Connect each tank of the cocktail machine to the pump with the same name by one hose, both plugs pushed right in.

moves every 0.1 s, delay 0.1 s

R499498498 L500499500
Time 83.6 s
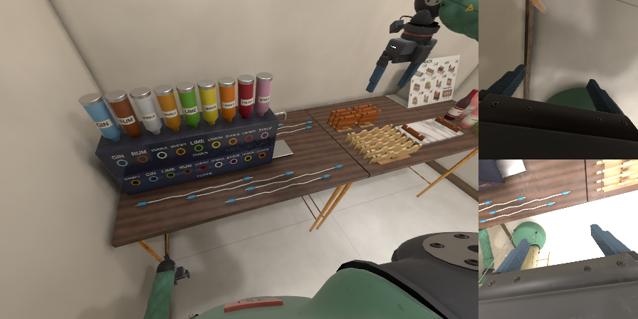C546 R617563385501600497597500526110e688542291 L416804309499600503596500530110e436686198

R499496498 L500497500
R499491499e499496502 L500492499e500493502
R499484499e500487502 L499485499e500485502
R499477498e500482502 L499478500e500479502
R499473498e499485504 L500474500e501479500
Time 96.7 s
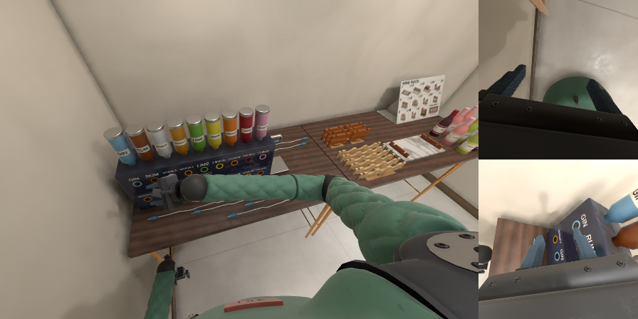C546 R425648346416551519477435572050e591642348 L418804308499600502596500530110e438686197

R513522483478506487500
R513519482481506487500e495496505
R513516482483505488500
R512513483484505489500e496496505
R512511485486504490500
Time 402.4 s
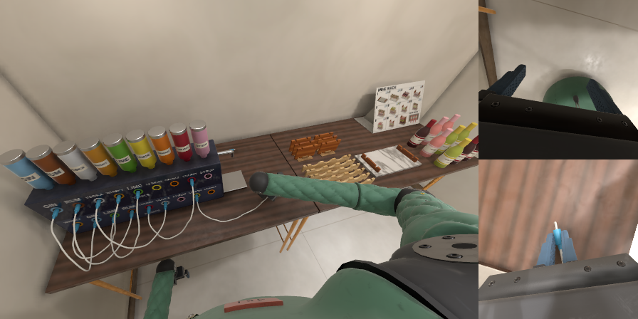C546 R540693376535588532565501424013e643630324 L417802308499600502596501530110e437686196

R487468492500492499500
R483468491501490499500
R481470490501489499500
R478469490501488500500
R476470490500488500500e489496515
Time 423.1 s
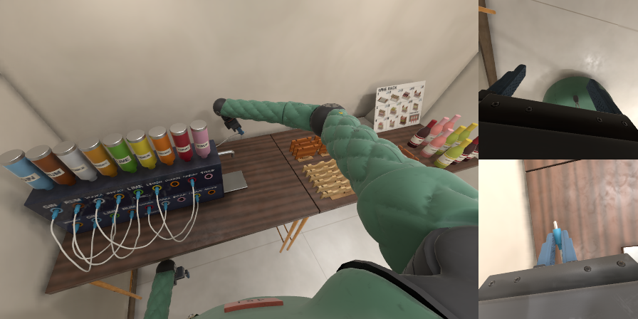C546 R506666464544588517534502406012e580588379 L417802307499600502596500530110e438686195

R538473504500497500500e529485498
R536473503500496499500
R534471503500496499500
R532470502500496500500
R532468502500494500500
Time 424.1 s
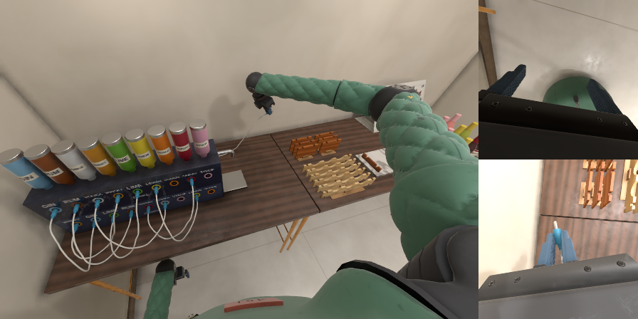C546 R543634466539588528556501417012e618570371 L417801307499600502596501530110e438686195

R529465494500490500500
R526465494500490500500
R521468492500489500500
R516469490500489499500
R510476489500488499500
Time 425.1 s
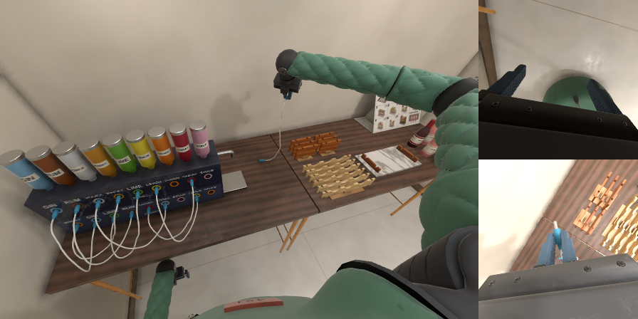C546 R560608455522588543588501452012e646557354 L417802307499600502596500530110e437686196

R497487484500483500500
R495488484500482500500
R494488484500483500500
R493488484499483501500
R493490484499483501500e510496490
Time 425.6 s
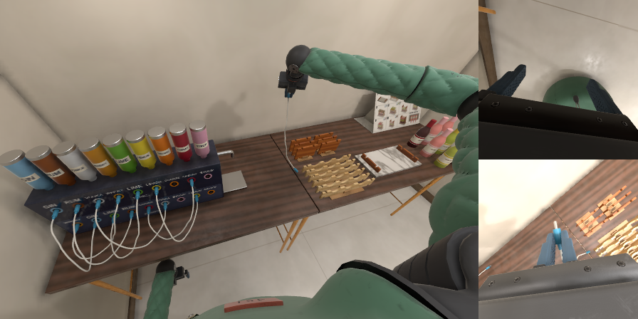C546 R559602447508588548598501483012e655556346 L416802308499600502596500530110e437686196

R492491483500483500500
R492492483500482500500
R490493482500482500500
R491493483500483500500
R490494483500482500500
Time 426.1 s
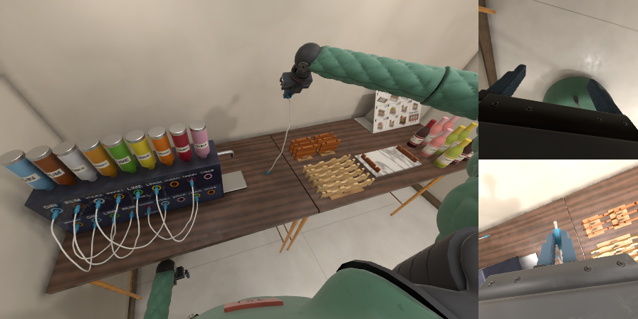C546 R556599438492588547599501515012e661555340 L416802308499600502596501530110e437686196

R491495484500482500500
R491496484500483500500
R490497485500482500500
R490498485500482500500
R490498486500483500500
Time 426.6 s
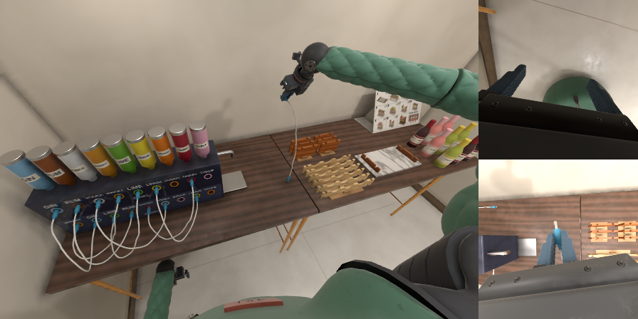C546 R553598431477588542589501546012e665555335 L416802308499600502596501530110e437686196

R490498486500483500500e501499499
R489499486500483500500
R488499486500482501500
R487499485499482500500
R486499485499483500500
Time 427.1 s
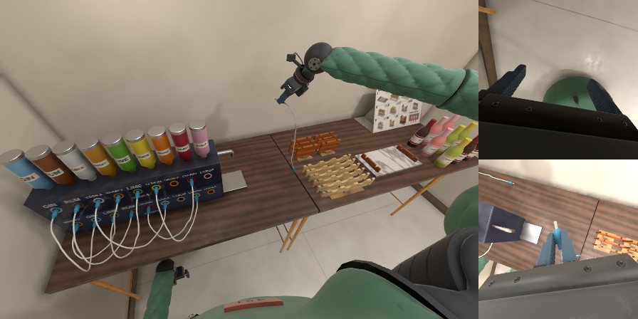C546 R549597425465588533569501572012e667554333 L416801308499600502596501530110e437686196

R485499484500483500500
R485500485500483500500
R485499484500482500500
R485499484500483500500e495499507
R484500484500482500500
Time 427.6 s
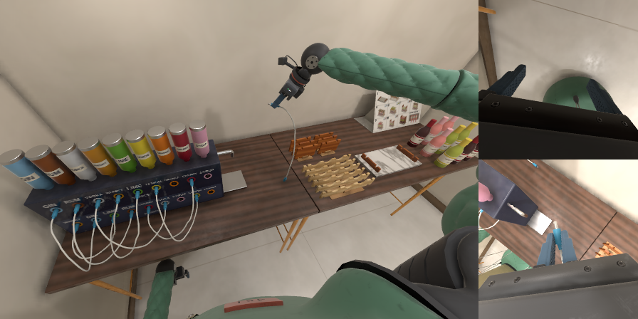C546 R542598418456588520543501590012e665555335 L416802308499600502596501530110e437686196

R483500484500483500500
R482501483500484500500
R480503483500485500500
R478509483500487500500
R476516483500490500500
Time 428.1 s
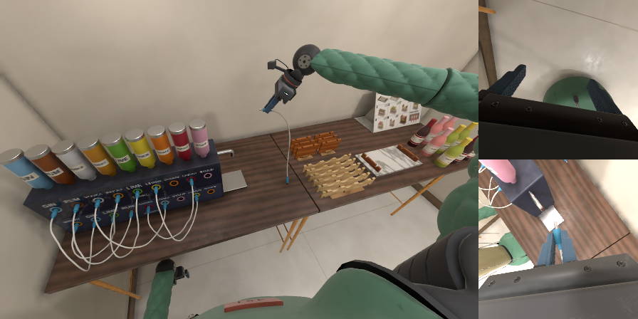C546 R533599412453588506514501599012e662555339 L416801308499600502596501530110e437686196

R474524481500491500500
R473529480500492500500e485509515
R477525484500494500500
R482517489500496500500
R491508493500498500500
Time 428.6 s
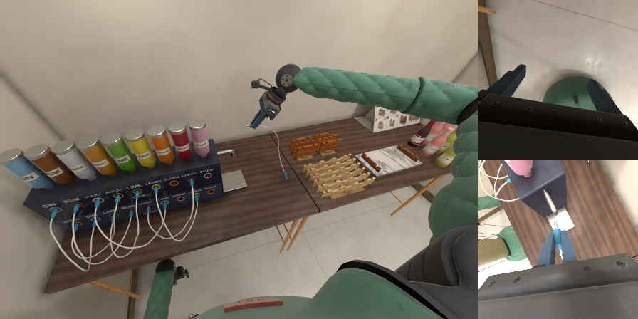C546 R521612404452588499500501600012e656559345 L417801308499600502596501530110e437686195

R497502496500499500500
hold
hold
R499498499
hold
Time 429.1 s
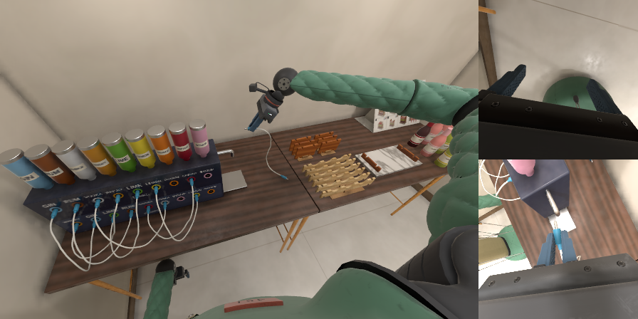C546 R520614403452588498498501600012e654561347 L417801308499600502596501530110e437686195

R498498499
R498498499
R498498498
hold
hold
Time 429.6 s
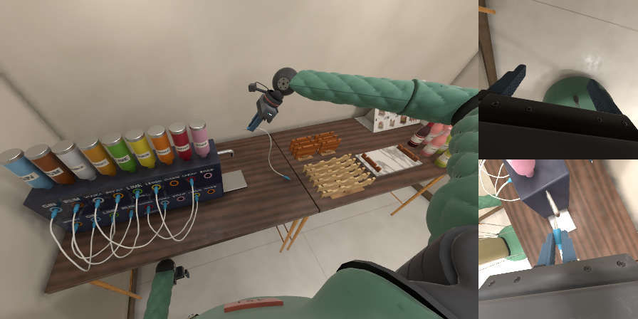C546 R519614403452588498498501600012e654561347 L417801308499600502596501530110e437686195

hold
hold
hold
hold
hold
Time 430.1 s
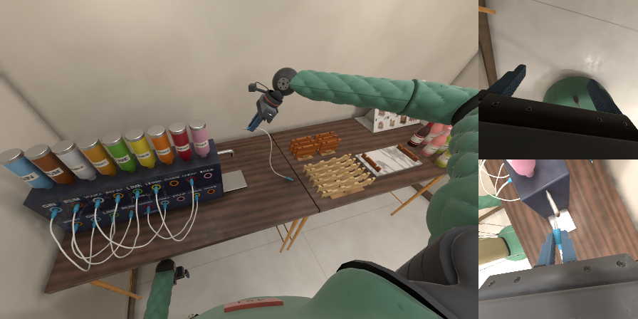C546 R519614403452588498498501600012e654561347 L417801308499600502596501530110e437686195

hold
hold
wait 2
R496503495
R492508490
R489512485500501500500
